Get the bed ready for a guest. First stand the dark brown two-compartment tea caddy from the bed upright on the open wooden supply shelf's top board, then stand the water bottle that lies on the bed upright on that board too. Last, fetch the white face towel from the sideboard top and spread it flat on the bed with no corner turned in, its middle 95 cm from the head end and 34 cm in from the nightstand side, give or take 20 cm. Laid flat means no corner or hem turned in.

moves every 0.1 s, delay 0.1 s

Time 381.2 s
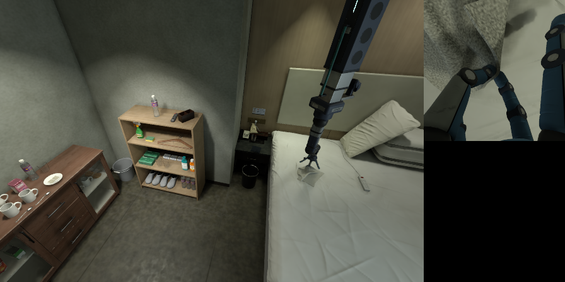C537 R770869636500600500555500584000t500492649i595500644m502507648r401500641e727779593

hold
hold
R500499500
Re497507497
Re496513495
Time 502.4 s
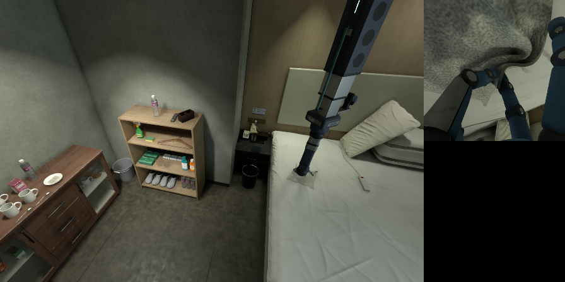C537 R745872614523592533543460581000t500497647i591500645m502509651r403500642e693795542

R502480511496498503500r505500502
R501480511496497503500r505500502
R499483513495496503500
R499487516495496503500
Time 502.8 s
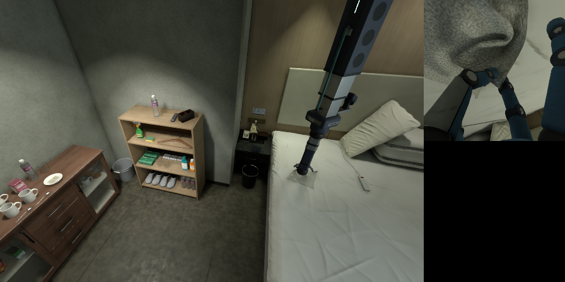C537 R745863619518594528541467585000t500497647i590500645m502509651r409500644e697797547

R498493520495495503500
R497499521495494503500
R496505521495493503500
R496508521496493502500
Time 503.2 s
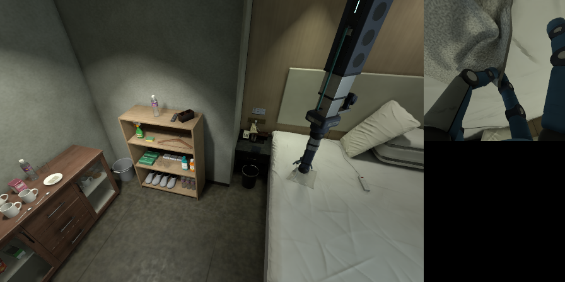C537 R744861627512597522535475590000t500497646i590500645m502509651r410500645e704799556

R495508521497494502500
R494508520497494502500
R494507521496494501500
R493506521496494501500
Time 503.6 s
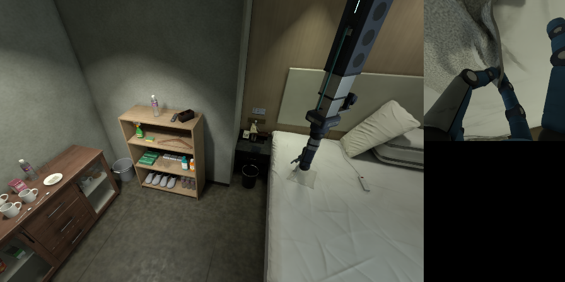C537 R742865636508598517527481595000t500497646i590500645m502509651r410500645e710800566

R492506521496494501500
R493506520496495502500
R494507520496495502500
R496509520495495502500
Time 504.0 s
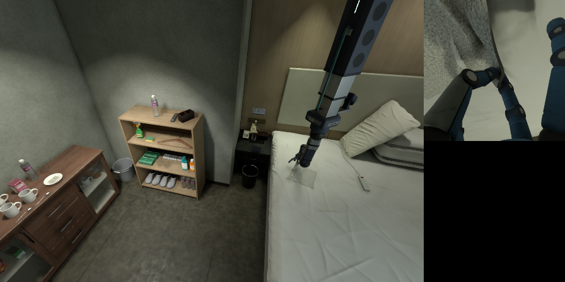C537 R739868645504599512519488597000t500497646i590500645m502509651r410500645e713799576

R496511520494495502500
R496511520494495502500
R497511519493495502500
R497511518492495503500
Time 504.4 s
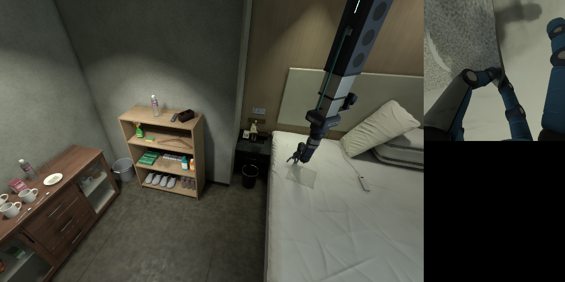C537 R737873653501600503512497599000t500497646i590500645m502509651r410500645e717796591

R497507517492496503500
R498504512493497502500
R498502506496498501500
R499500501
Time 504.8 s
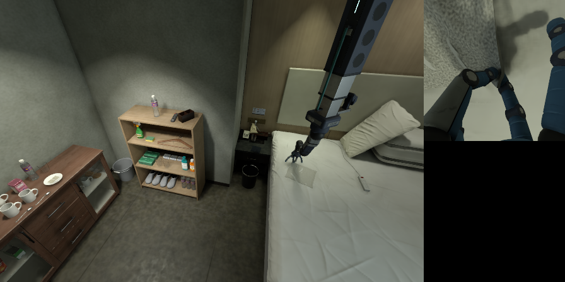C537 R736876659497600492506509599000t500497646i590500645m502509651r410500645e720790604

hold
hold
hold
hold
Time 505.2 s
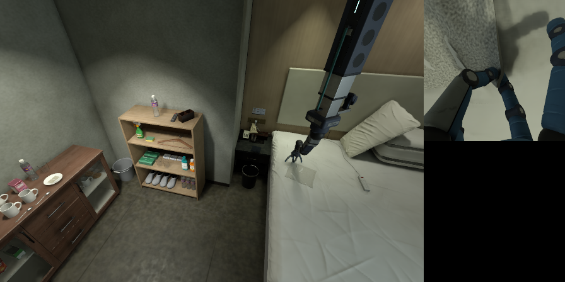C537 R736876659497600491506509599000t500497646i590500645m502509651r410500645e720790604

R500501502t500524482i501500500m498456464r499500500
R500501505t500505492i509500495m498479483r491500496
R500501506501500500500t500475501i517500490m498511495r483500491
R500501505502500500500t500468501i518500488m498529498r482500488
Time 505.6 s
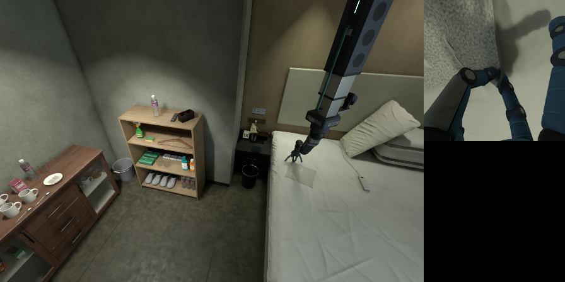C537 R736876661497600492506508599000t500492644i598500641m502509648r401500641e721789606

R500500504502500499500t500469502i513500491m497533498r485500489
R501499504502500499500t500482500i510500492m499526500
R500498505503500499500t500493500m500511499r493500494
R500498504t500498500
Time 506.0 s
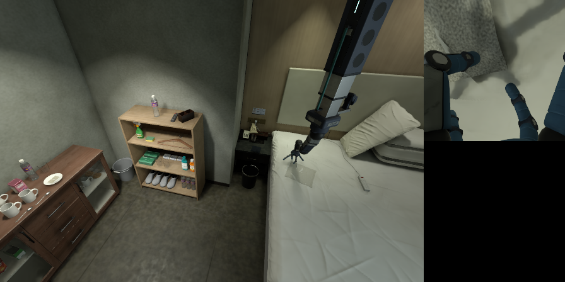C537 R736876663499600495506505600063t500461647i613500630m500539646r387500631e720789605

R499496505503500499500
R500493506505500499500
R500491503505500499500
R500487503506500499500
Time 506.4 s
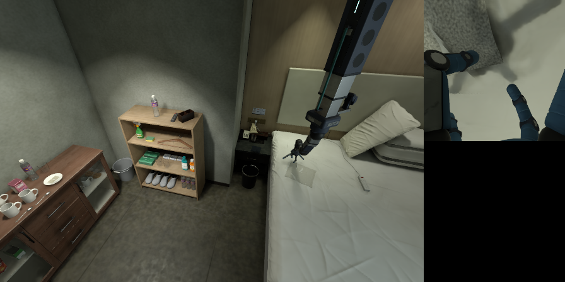C537 R736873665500600501506499600063t500461647i614500629m500539646r386500629e719791602

R500482504507500498500
R500478502507500498500
R499473500507500498500
R500469499508500498500
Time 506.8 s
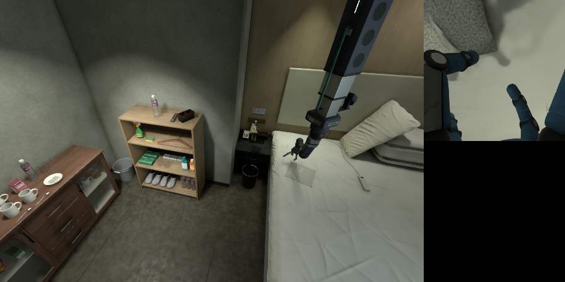C537 R736863666503599512506488599063t500461647i614500629m500539646r386500629e717795594

R499467498509500498500
R499467497509500498500
R499470497508500498500
R500475498506500499500
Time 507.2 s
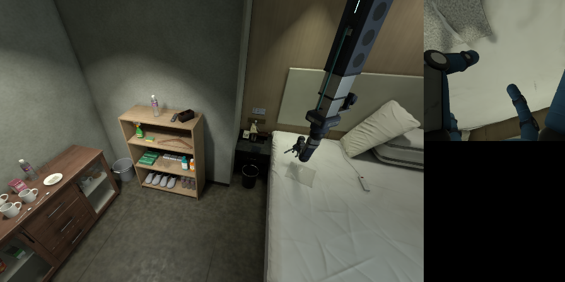C537 R735848665506597525505474597063t500461647i614500629m500539646r386500629e715797585

R501482500504500499500
R500489501503500499500
R501495500
R500498500
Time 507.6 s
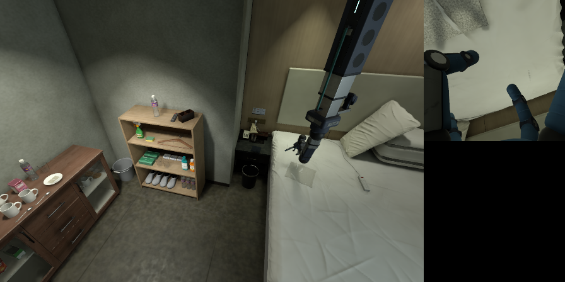C537 R736843665508595530505470595063t500461647i614500629m500539646r386500629e714798584

hold
hold
hold
hold
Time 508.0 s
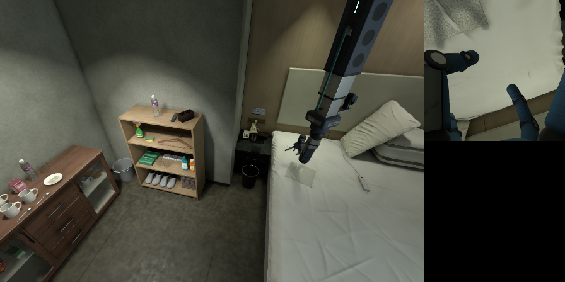C537 R736843665508595530505470595063t500461647i614500629m500539646r386500629e714798584

hold
hold
hold
hold
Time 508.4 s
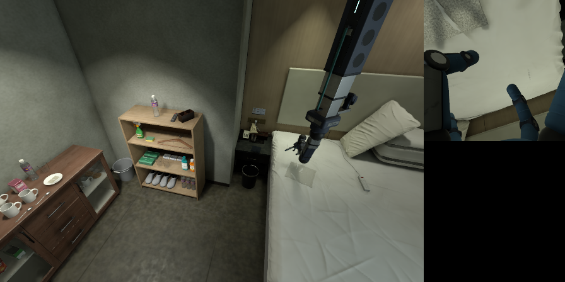C537 R736843665508595530505470595063t500461647i614500629m500539646r386500629e714798584

done
